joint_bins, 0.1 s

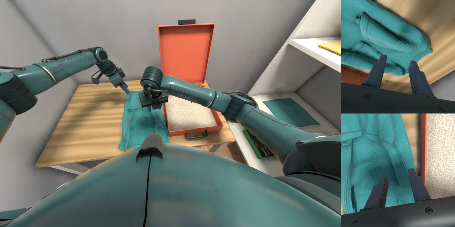R joints 59 10 -68 96 -134 99 61, 464 21 111, 26 6 -96, 18 -98 -1, 36. L joints 84 25 -96 51 103 -68 -49, 632 173 103, 10 -27 -96, 95 31 1, 40. Torso joints 414. Base. Camera 103 -10 533, 60 -8 -80, -13 -99 0

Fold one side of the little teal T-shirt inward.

130 130 122 136 137 131 142 84 128 127 126 134 126 128 126 93 128 128 128 128
